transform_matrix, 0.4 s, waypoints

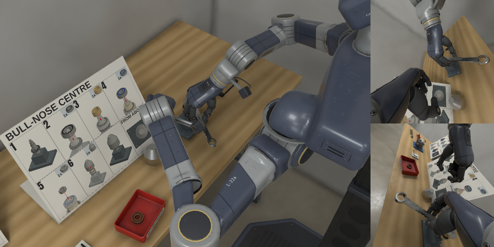R 396 99 125, 4 2 -100, 54 84 3, 12, tips 15 32 124, 22 58 125, 4 58 126, -10 43 56, -22 42 51. L 444 224 182, 28 1 -96, -40 91 -11, 18, tips 17 -24 106, 17 -70 108, 6 -44 75, -10 -40 66, -21 -39 59. Base. Camera -100 815 1077, 41 -53 -75, -79 -61 0
right matrix: -0.840 0.542 0.041 0.396 0.543 0.840 0.015 0.099 -0.026 0.035 -0.999 0.125; gripper: 0.012; thumb: 0.015 0.032 0.124; index: 0.022 0.058 0.125; middle: 0.004 0.058 0.126; ring: -0.010 0.043 0.056; little: -0.022 0.042 0.051
left matrix: -0.873 -0.397 0.284 0.444 -0.411 0.911 0.011 0.224 -0.263 -0.107 -0.959 0.182; gripper: 0.018; thumb: 0.017 -0.024 0.106; index: 0.017 -0.070 0.108; middle: 0.006 -0.044 0.075; ring: -0.010 -0.040 0.066; little: -0.021 -0.039 0.059
base: 0.000 0.000 0.000

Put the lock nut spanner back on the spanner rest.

right matrix: -0.839 0.543 0.038 0.396 0.544 0.839 0.013 0.096 -0.025 0.032 -0.999 0.125; gripper: 0.000; thumb: 0.021 0.066 0.108; index: 0.020 0.042 0.118; middle: 0.005 0.042 0.117; ring: -0.011 0.043 0.056; little: -0.021 0.040 0.052
left matrix: -0.873 -0.398 0.282 0.443 -0.411 0.912 0.014 0.224 -0.263 -0.104 -0.959 0.183; thumb: 0.017 -0.024 0.107; middle: 0.007 -0.044 0.075; ring: -0.010 -0.041 0.065
base: 0.001 0.000 0.000
